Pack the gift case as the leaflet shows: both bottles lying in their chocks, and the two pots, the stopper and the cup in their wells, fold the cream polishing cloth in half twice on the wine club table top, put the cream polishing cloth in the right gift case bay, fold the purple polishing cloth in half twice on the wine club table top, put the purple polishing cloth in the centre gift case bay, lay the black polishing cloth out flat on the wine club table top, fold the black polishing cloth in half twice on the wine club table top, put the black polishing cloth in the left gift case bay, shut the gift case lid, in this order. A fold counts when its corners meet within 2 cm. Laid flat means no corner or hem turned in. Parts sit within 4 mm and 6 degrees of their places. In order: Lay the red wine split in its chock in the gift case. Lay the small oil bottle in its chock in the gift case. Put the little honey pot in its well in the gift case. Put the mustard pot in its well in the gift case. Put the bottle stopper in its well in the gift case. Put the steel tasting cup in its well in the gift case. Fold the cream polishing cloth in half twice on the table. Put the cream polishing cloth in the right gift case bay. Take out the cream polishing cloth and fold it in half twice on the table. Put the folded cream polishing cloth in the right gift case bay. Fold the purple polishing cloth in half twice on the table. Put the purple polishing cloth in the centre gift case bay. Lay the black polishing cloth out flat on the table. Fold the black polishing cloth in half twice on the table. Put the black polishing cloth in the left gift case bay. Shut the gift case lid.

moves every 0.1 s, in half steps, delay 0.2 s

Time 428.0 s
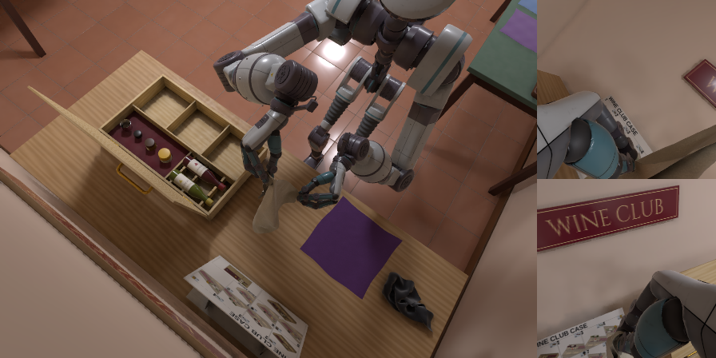C566 R514712345520576439405501469000t521550653i530564655m506561652e487748460 L546756347406518470469500595000t520449653i530438655m504443652e663833405

hold
hold
hold
hold
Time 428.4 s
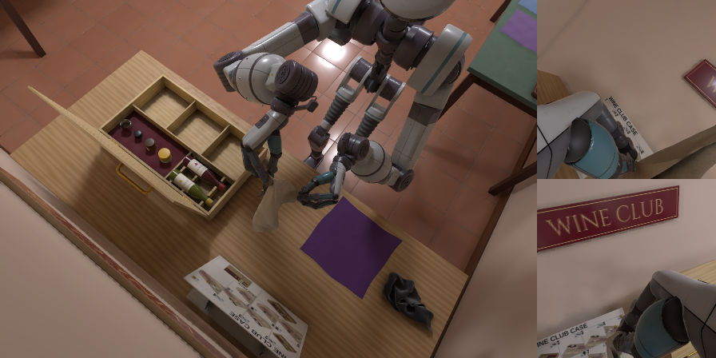C566 R514712345520577439405501469000t521550653i530564655m506561652e487748460 L546756347406518470469500595000t520449653i530438655m504443652e663833405

hold
hold
hold
hold
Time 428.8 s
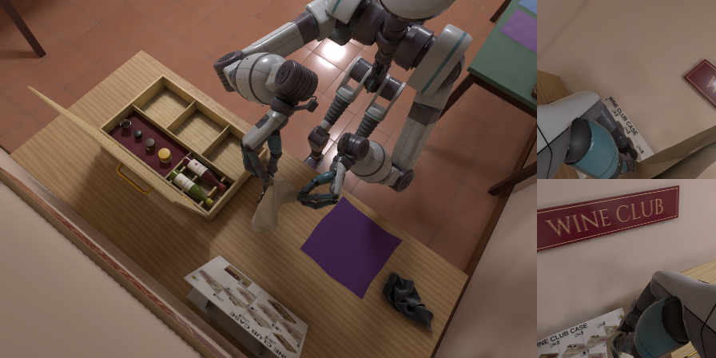C566 R514712345520576439405501469000t521550653i530564655m506561652e487748460 L546756347406518470469500595000t520449653i530438655m504443652e663833405

hold
hold
hold
hold
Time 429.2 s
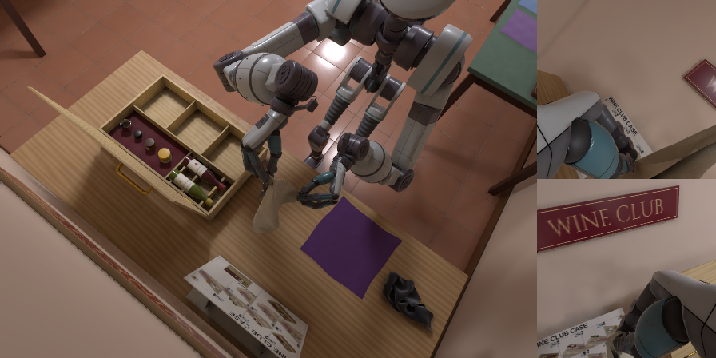C566 R514712345520576439405501469000t521550653i530564655m506561652e487748460 L546756347406518470469500595000t520449653i530438655m504443652e663833405

hold
hold
hold
hold
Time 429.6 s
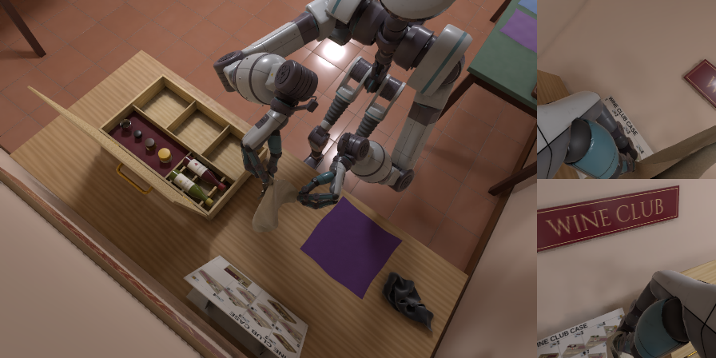C566 R514712345520577439405501469000t521550653i530564655m506561652e487748460 L546756347406518470469500595000t520449653i530438655m504443652e663833405

hold
R499504506501498502500 L503498500499504496500
R498508511504494502500 L504494499500508493500
R499514516505492504500 L508492497501512487500
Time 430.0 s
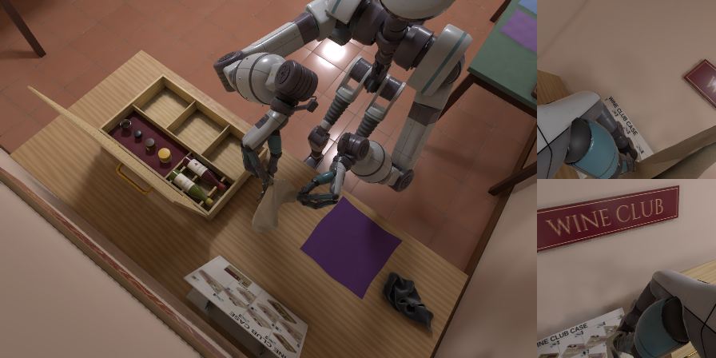C566 R514712345520577439405501469000t521550653i530564655m506561652e487748460 L546756347406518470470500595000t520449653i530438655m504443652e663833405

R499516518507490502500 L509492496501514484500
R499520518508490504500 L511490495500514483500
R497518520508488504500e487500522 L511492495500516483500
R496520518508488504500 L509492496501516484500
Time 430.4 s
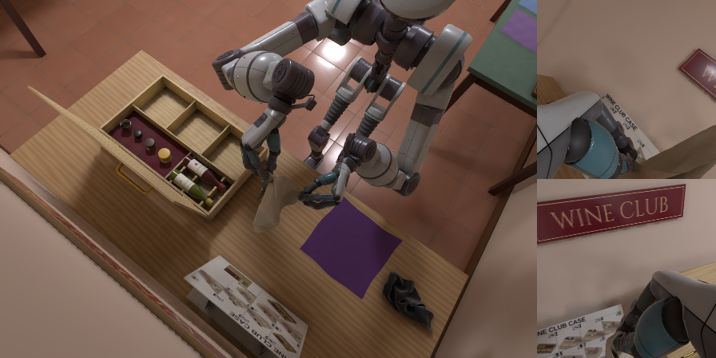C566 R514715348522579443407500463000t521550653i530564655m506561652e486749463 L547755347406526478478502597000t520449653i530438655m504443652e667829398

R494518519507490502500 L509492496501516484500
R497520520507490502500 L509492496500516483500e526460451
R495518521508488504500 L508490494500516483500e526458451
R498518521508488504500 L509490496500516483500
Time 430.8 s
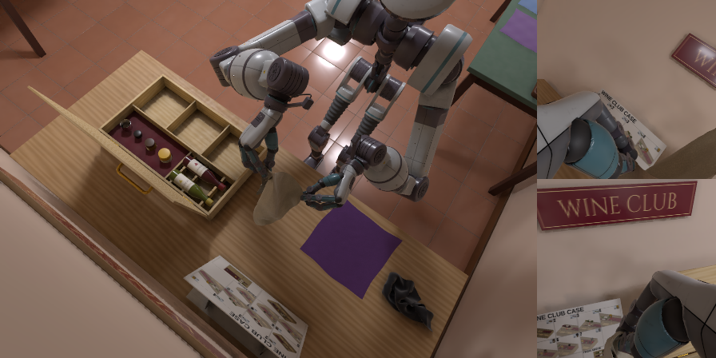C566 R513719352524583449410499456000t521550653i530564655m506561652e483750468 L549754346408537488489504599000t521448653i530438655m504443652e672823389

R498518521508490504500 L509490496500516483500
R497520520508490504500 L509490496500516483500
R496518518508488504500 L509492496503516483500
R497518520507488502500 L506492495501516484500
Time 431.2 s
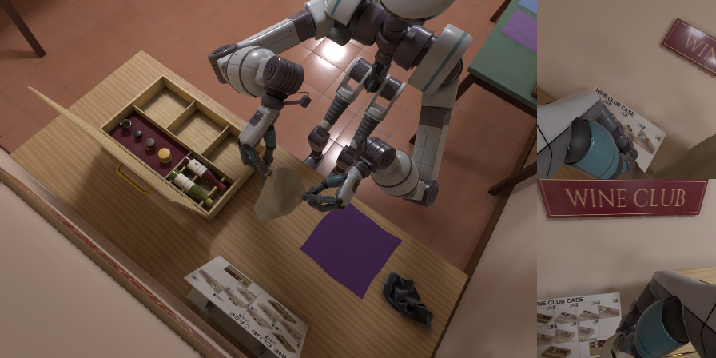C566 R513723357525586456414499450000t521550653i530564655m506561652e481752472 L551752346412548498500505600000t521448653i530438655m504443652e677815380

R497516520507490502500 L506494495500516483500
R497516520508490504500 L508492497500516483500
R497516520508488504500 L508490497501514484500
R499520518508488504500 L508492494501514484500
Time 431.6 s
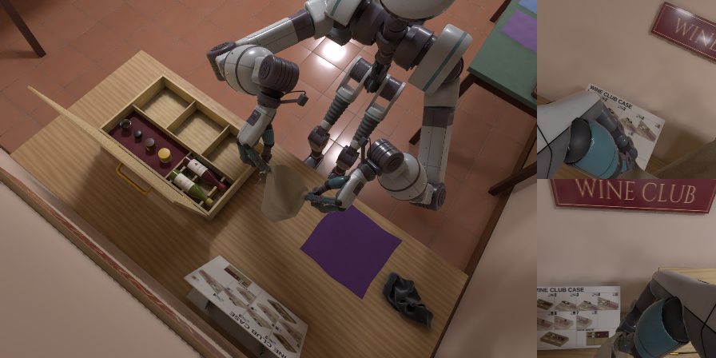C566 R512727361526589462418499443000t521551653i530564655m506561652e479753476 L553752346419558508512504599000t520447653i531436655m504443652e679807374

R499520518508490504500 L506492495500516483500
R500522517508490504500 L506492495500516483500
R503522518505490504500 L506494495500516483500
R503522518505490504500 L506496498498516484500
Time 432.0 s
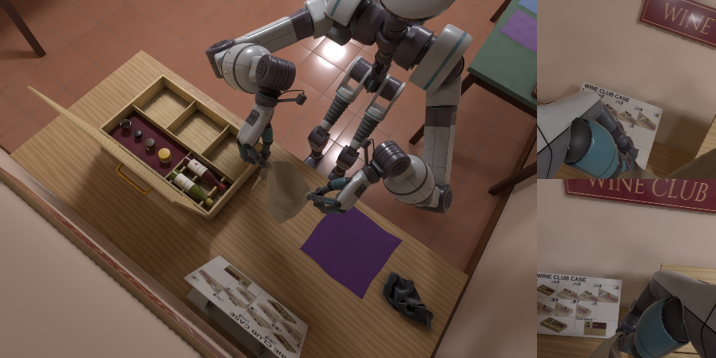C566 R512731365525592469423500437000t520551653i530564655m506561652e478754479 L555750345427567516523502597000t519446653i531436655m504443652e680800368

R502520516505492506500 L506498498495514484500
R501522514505492506500 L506500501491514484500
R502524516506490505500 L504504499491514484500
R502524516505490504500e492502523 L506502501491514484500
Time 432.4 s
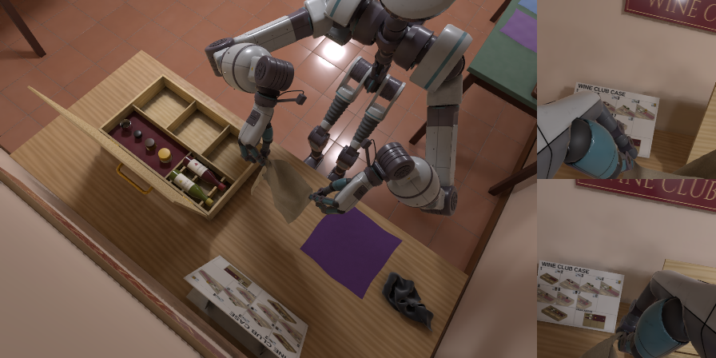C566 R512735369524593473427499432000t520551653i530564655m506561652e477755483 L556750345437575521533501594000t519445652i531435656m504443652e680793363

R502522516505490504500e492502523 L506502501491512484500
R500522517506492505500 L506502501491512484500t507469484
R502524516506490505500 L503502500493514483500
R503522515505490506500 L503502500494514485500
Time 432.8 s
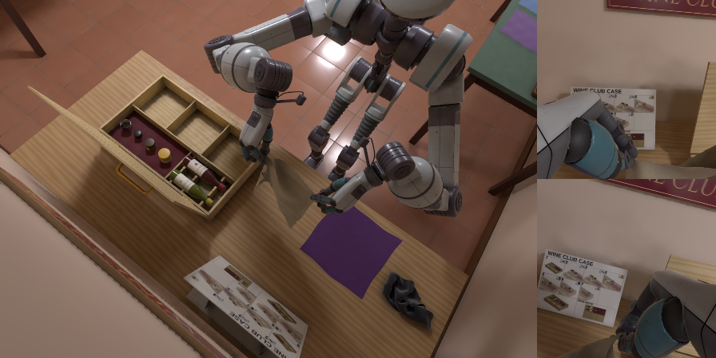C566 R513740373522595478432499427000t520551653i530564655m506561652e476756487 L558751345448583521542503591000t519443651i531435656m504442652e681788360

R502522516504490505500 L506502501492514486500
R500522517505492504500 L507502502491514484500
R500522517506492505500 L507500502491514484500
R501522519506490505500 L506502501491514484500
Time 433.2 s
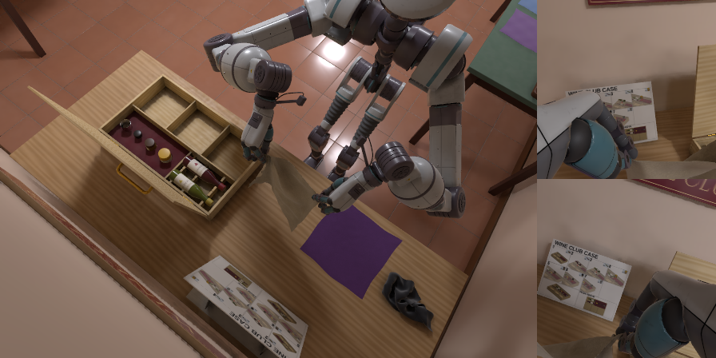C566 R513745376520597483437499423000t520551653i530564655m506561652e475758490 L559752345459589521551503586000t518441651i531436655m504441653e680783357

R500524517506490505500 L506504501492514486500
R499522516504490505500 L506504501494512485500
R501522514504492505500 L506502501494512485500
R501518512505494504500 L503502500493510488500
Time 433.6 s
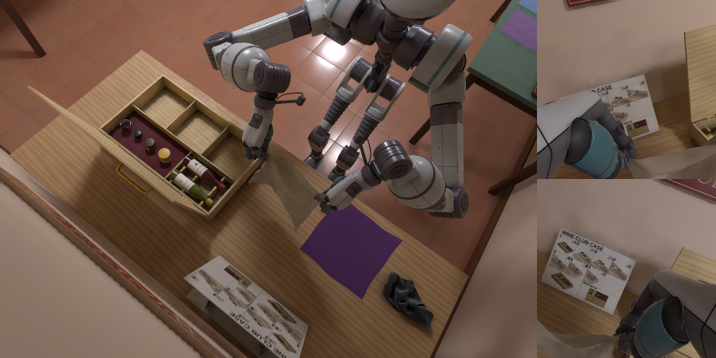C566 R513750380517598488442500419000t520551653i530564655m506561652e474759494 L561753346471594519560502580000t518441650i531436656m504440654e680778355

R503512508504494502500 L501500502494508492500
hold
R501502502
hold
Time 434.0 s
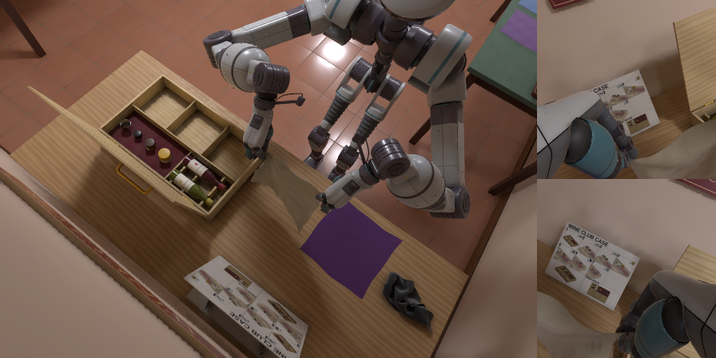C566 R513753382515598491446501416000t520551653i530564655m506561652e474760496 L562753346480597517565501576000t518440650i531436655m503440654e678775353

hold
hold
Lt508474486
hold
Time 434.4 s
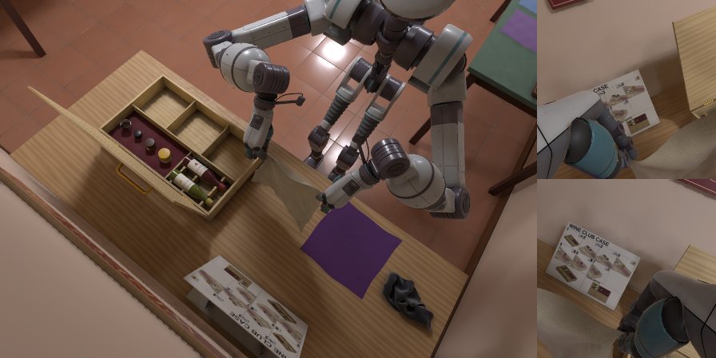C566 R513753382515598491446501416000t520551653i530564655m506561652e474760497 L562753346480597517565500576000t518440650i531437655m503440654e678775353

hold
hold
hold
R508508504500500503500 L508508504499500498500
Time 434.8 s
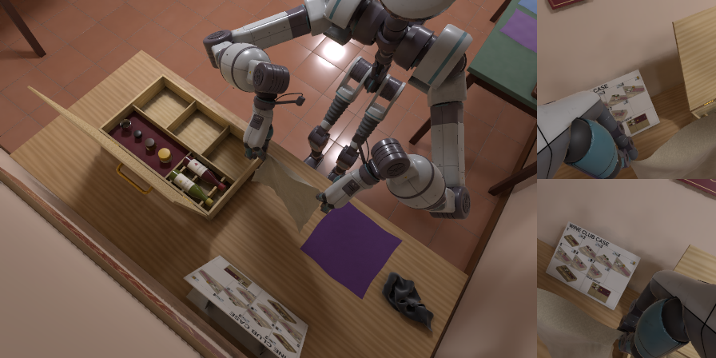C566 R513753382515598491446501416000t520551653i530564655m506561652e474760497 L562753346480597517565500576000t518439650i531437655m503440654e678775353

R515516511501500504500 L516516508498500497500
R522524516504500505500 L525524511496500495500
R526526518505502506500 L531526515496500495500
R530530520505500506500 L532530516496500495500
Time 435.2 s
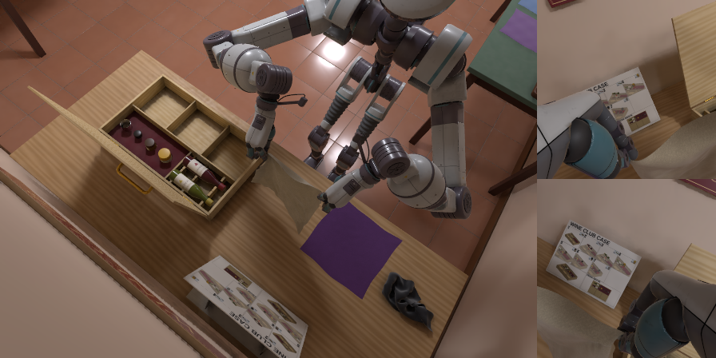C566 R515755384513599491446500416000t520551653i530564655m506561652e474761497 L564755347481597516565500576000t518439650i531437655m503440654e680775354

R528532522505500506500 L531532515498500494500
R522532516505500506500 L528532514498500494500
R513532508505500504500 L523532511498502494500
R498530491506500501500 L506530495499502496500
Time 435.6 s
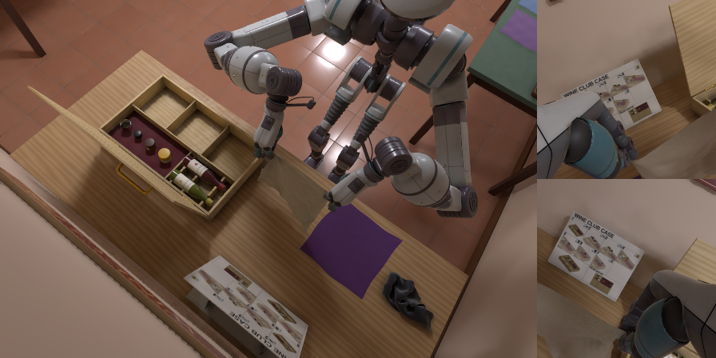C566 R521761388509599494445500416000t520551653i530564655m506561652e474763498 L571761350485598513565500576000t518439649i531437655m503440654e687777355

R486532478506500498500e502504496 L489530478504500495500
R477534472505500496500 L480534470505500494500
R474534472505500496500 L478534469504502495500
R478532474505498496500 L477534472504502495500
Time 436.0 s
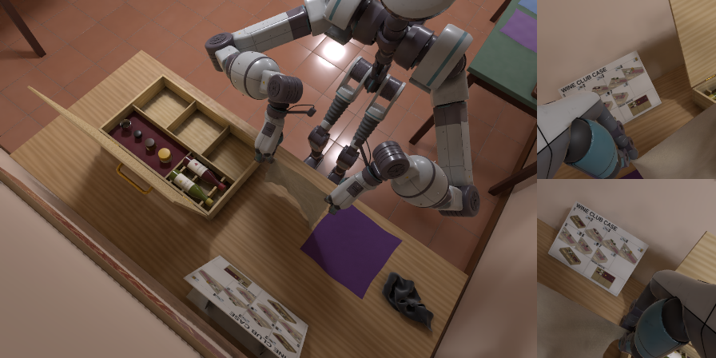C566 R520768386508600498445503416000t520551653i530564655m506561652e475765497 L571768348488598514566497575000t518439649i531437655m503440654e690779357

R481530474505498496500 L479532471505500496500
R480530473505500496500 L480530473505500496500
R477532472505500496500 L480532473503502498500
R477532472505500496500 L479532471503502498500
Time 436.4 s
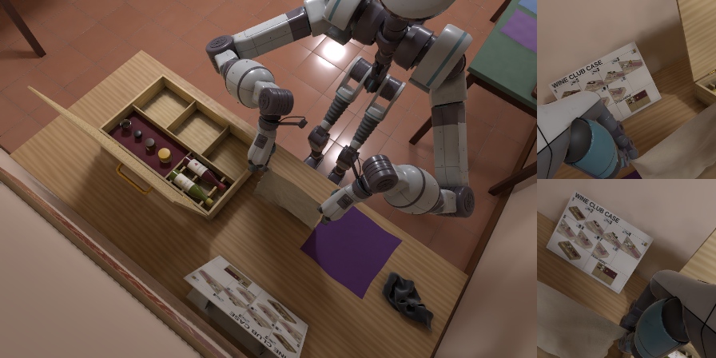C566 R516775381511599502446508416000t520551653i530564655m506561652e476767496 L567775342492598518566492575000t518439649i531437655m503440654e686781357

R478532474505500496500 L479534471505500496500e486502498
R480532473503500498500 L480532473504500495500
R479532471503500498500 L481532474502500496500
R477530472503498498500 L480530473503500498500
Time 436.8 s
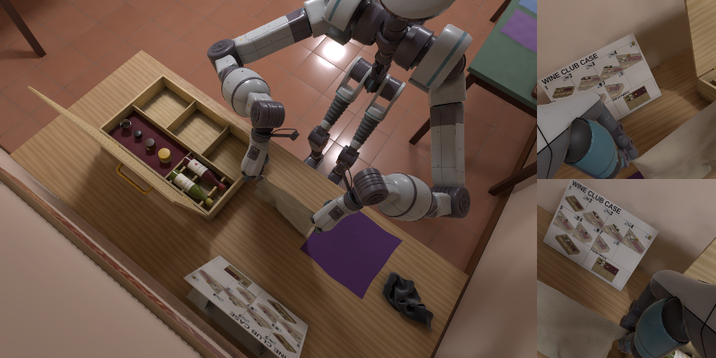C566 R511781375514599506446513416000t520551653i530564655m506561652e477769493 L562781337495598521566487574000t518439649i531437655m503440654e683782357

R474526472503500498500 L479528471503500498500
R476526471503500498500 L479528468503502498500
R475526469503500498500e505498486 L476526468
R475526469 L478528467502500499500
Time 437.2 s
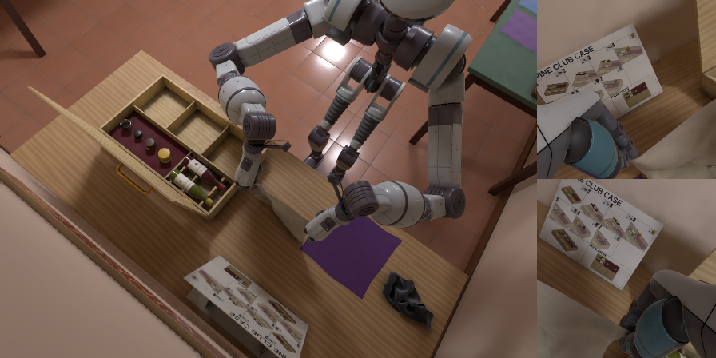C566 R507787369516598509447516417000t520551653i530564655m506561652e479771490 L558788331498597524567484573000t518439649i531437655m503440654e678783357

R475524469502500499500 L479528468502500496500
R479528471503500498500 L480530470502500496500
R478528469503500498500 L478530469503500498500
R476526468503500498500 L478530469
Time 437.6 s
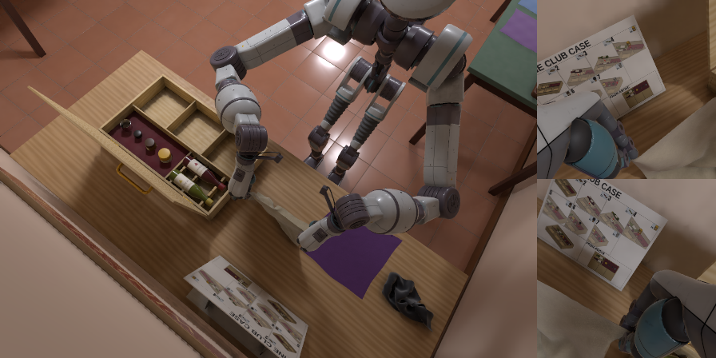C566 R502793363517598512448519417000t520551653i530564655m506561652e481771486 L554793325500596526567480572000t518439649i531437655m503440654e673783357

R476524468 L476528468502500499500
R476524471502500499500 L476526468500500497500
R477526472503500498500 L478524469502502496500
R478526469503498498500 L477526472
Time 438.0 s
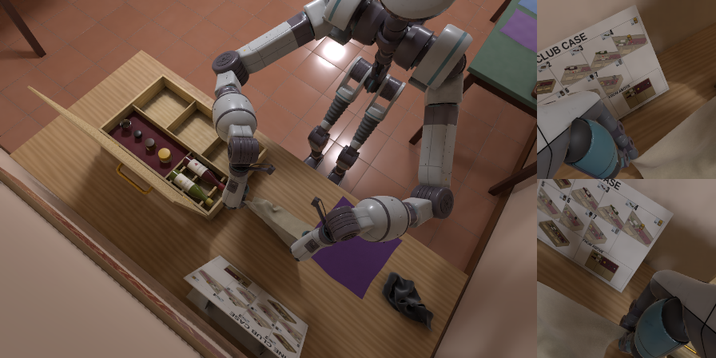C566 R497798356519597514448522417000t520551653i530564655m506561652e483771481 L549799319502596529567478571000t518439649i531437655m503440654e668783357

R478526469 L478526469502500499500
R482522476502500499500 L484522475502500499500
R488514484 L488514484
R492506493 L495506494
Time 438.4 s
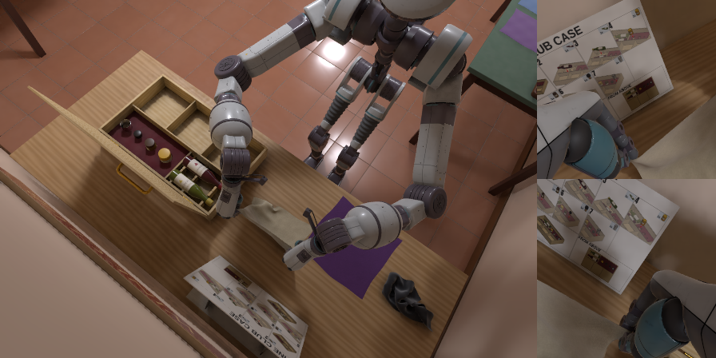C566 R493804350521596517449525418000t520551653i530564655m506561652e486771475 L544805313504595531567475570000t518439649i531437655m503439654e661782357

L499502498
hold
hold
hold
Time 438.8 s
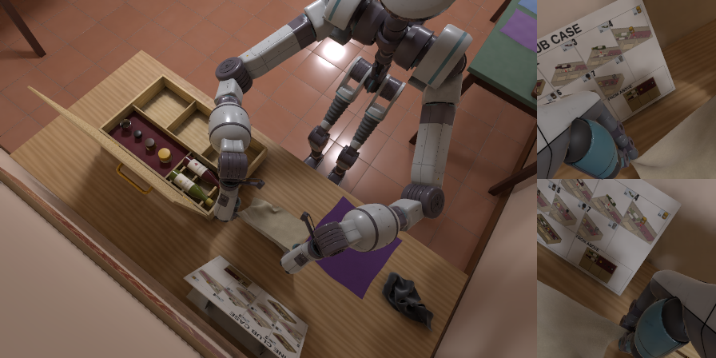C566 R492805349521596517449526418000t520551653i530564655m506561652e487772474 L543806311504595531567475570000t518439649i531437655m503439654e659782357

hold
hold
R504500505498500504500 L506500505497498502500
R509502508495500506500 L512498513494496505500
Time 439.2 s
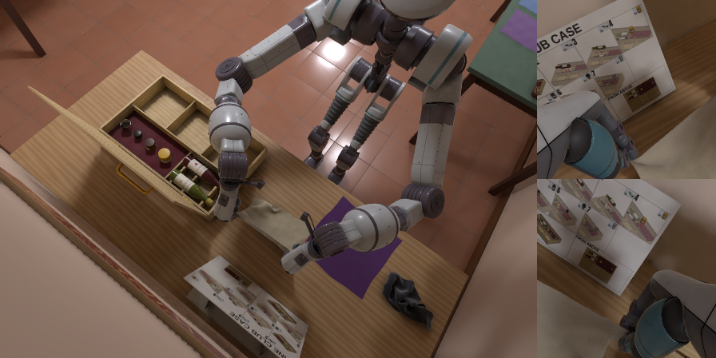C566 R492805349521596517449525418000t520551653i530564655m506561652e487772474 L543806311504595531567475570000t518439649i531437655m503439654e659782357

R515504514490498507500 L520498520490494507500
R515504517487498509500e486512538 L522496523487494509500
R516506518485498511500 L523500528485494511500
R515508517487500509500 L522500526487492512500e557520510
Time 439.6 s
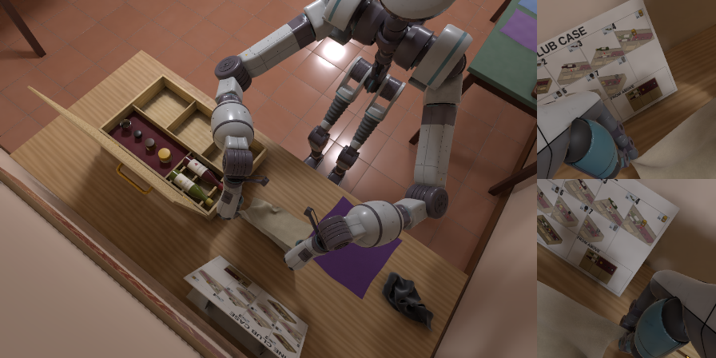C566 R493806351516598512448519416000t520551653i530564655m506561652e486773477 L546806314499597526565481573000t518439649i531437655m503440654e664785358

R516508515487500509500 L522502526488492511500
R516506515487498509500 L523502525488492511500
R517504517487498509500 L523502528487492509500
R517506517487498509500 L520502527485494511500
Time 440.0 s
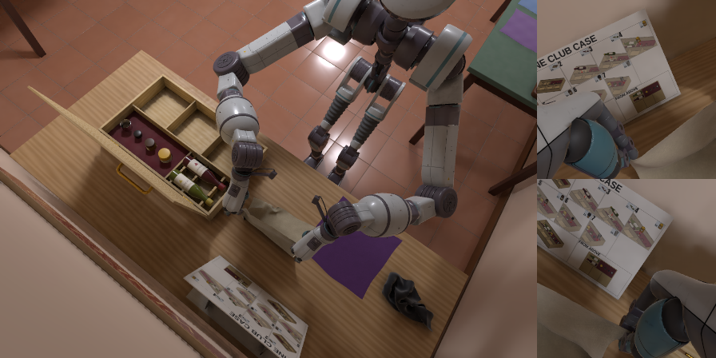C566 R496807353509600503448507415000t520551653i530564655m506561652e484776484 L550806319491598516562494578000t518439649i531437655m503440654e675789360

R516510515485498511500 L522508526485494511500
R517516517485498511500 L522514526486494508500
R517518517487498509500 L523518525486494508500
R517518517487496509500 L522520526486494508500
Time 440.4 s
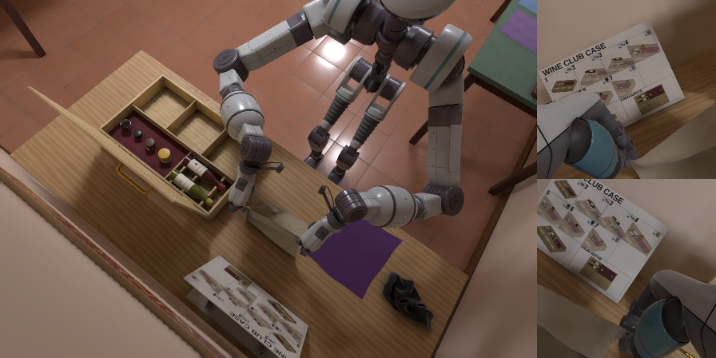C566 R500808356501600493449494414000t520551653i530564655m506561652e483780492 L554807324482598505558507581000t518439649i531437655m503440654e685794364

R517520517488496511500 L523520528486492508500
R517520517488496511500 L520518527486492508500
R516520515487496509500e500516534 L522518526486494508500
R516522515485496511500e502518536 L522520526485494506500
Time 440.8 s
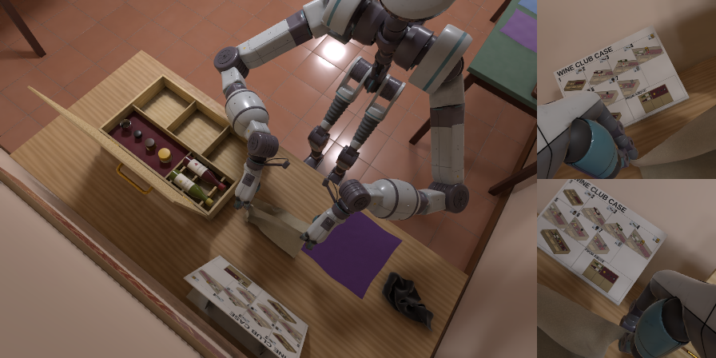C566 R503812360494599484452483414000t520551653i530563655m506561652e483785499 L558810329477597493554518582000t518439649i531437655m503440654e693798369

R517522517485498511500e504520536 L522520526483494507500
R517522517487498509500 L522520526486494508500
R516520515487496509500 L521522525488494507500
R515526517489496508500 L517526523488496504500
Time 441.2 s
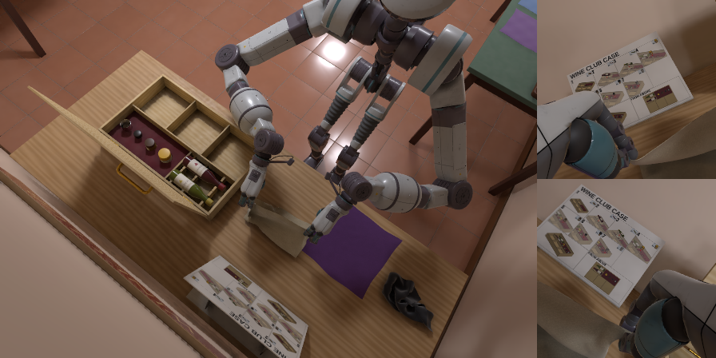C566 R506816363487596474455471415000t519551653i530563655m506561652e483788506 L563814334472594482549530582000t518439649i531437655m503440654e701803374

R513528518488498507500 L514530522488498504500e525516524
R512526516489498505500 L514530519488498504500e527514523
R515526517489498505500 L516530518490498503500
R515524514489498505500 L517526517490498503500
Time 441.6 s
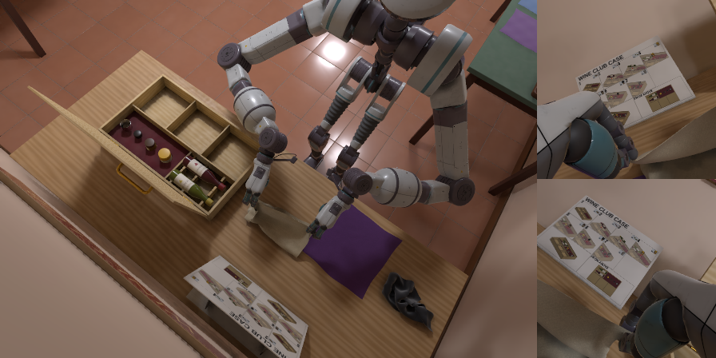C566 R509821366483592466459462417000t519551653i530563655m506561652e485793512 L566819338469591473546539580000t518439649i531437655m503440654e707807380

R515528514489498505500 L516528518490498503500
R515530514489498505500 L514530519488496504500
R515530517489498505500 L514530519489496505500
R513528515489498505500e514520529 L514528519491498504500
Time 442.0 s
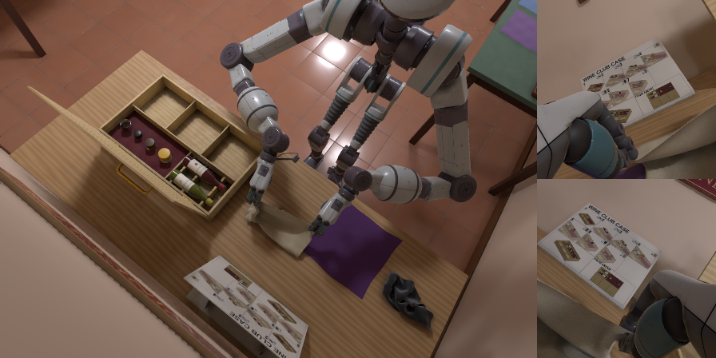C566 R512826368480589459462454420000t519551653i530563655m506561652e488798518 L569825342468588466544546577000t518439649i531437655m503440654e712810386

R511520512491498504500e511514522 L512522516491498502500
R508516507494500502500e509510516 L507516510
L504510505
L500504500498500501500
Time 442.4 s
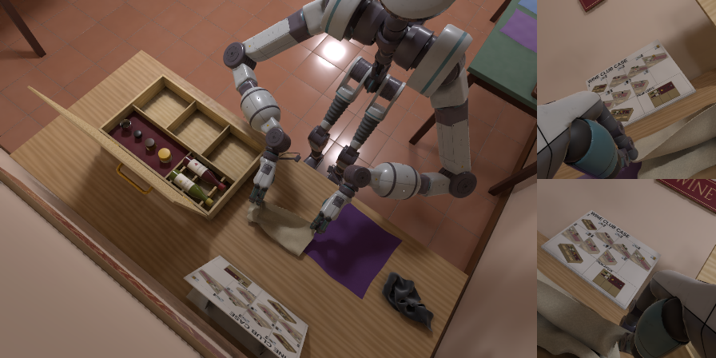C566 R514831371478585453465448422000t519551653i530563655m506561652e491802524 L572830345466585460541552575000t518439649i531437655m503440654e716813392

L500502500
hold
R498500501498500501500
hold
